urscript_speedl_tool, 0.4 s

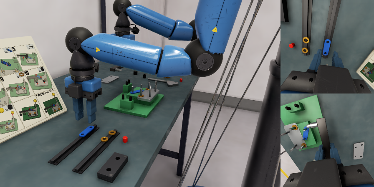R -69 233 921, 0 100 0, -90 0 44, 20. L -157 316 590, 0 100 0, -92 0 38, 33. Base. Camera 379, 1 37 93, 100 -3 0

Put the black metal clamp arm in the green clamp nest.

speedl(in_tool([0.124, -0.107, 0.034, 0.00, 0.01, -0.07]), a=5) # right
rq_move(254) # right
speedl(in_tool([0.001, -0.002, 0.004, 0.00, 0.00, 0.00]), a=5) # left
rq_move(165) # left
set_base([0.000, 0.000, 0.000])
